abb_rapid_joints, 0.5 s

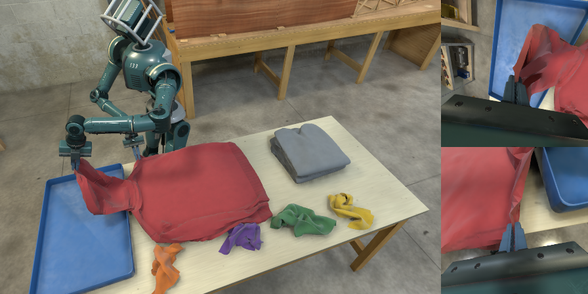R joints 44 5 -99 100 -158 57 37, 270 172 835, 20 55 -81, 94 -35 0, 4. L joints 95 58 -88 88 -94 76 -79, 570 327 1113, 34 -8 -93, -87 34 -35, 3. Torso joints 484. Base. Camera 583 1265 1938, -46 -54 -70, -76 65 0
T_ROB_R: MoveAbsJ [44.3,5.3,-99.1,100.0,-157.7,57.1,36.7], vmax, fine, tool0;
T_ROB_R: g_MoveTo 4.3;
T_ROB_L: MoveAbsJ [95.1,57.6,-88.3,88.3,-93.7,76.2,-79.4], vmax, fine, tool0;
T_ROB_L: g_MoveTo 2.7;
Set_torso [483.6];
Set_base [0.0,0.0,0.0];

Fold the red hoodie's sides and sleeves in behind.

T_ROB_R: MoveAbsJ [44.3,5.4,-99.1,99.9,-157.6,57.0,36.7], vmax, fine, tool0;
T_ROB_R: g_MoveTo 0.0;
T_ROB_L: MoveAbsJ [86.8,44.9,-89.4,71.8,-99.9,62.1,-81.4], vmax, fine, tool0;
T_ROB_L: g_MoveTo 0.0;
